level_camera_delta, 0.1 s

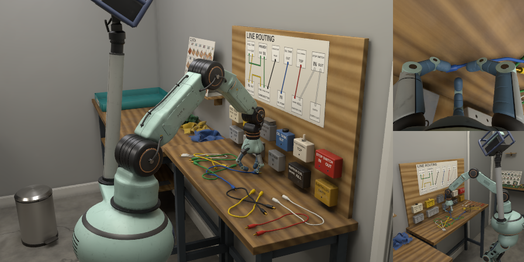R 224 700 1668, 0 100 0, -47 0 88, 33, tips 0 -25 133, 21 12 133, -21 12 132. Base. Camera 714, -1 29 96, 100 2 0

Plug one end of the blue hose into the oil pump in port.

R499476500500500500501t500499500i500500500m500500500
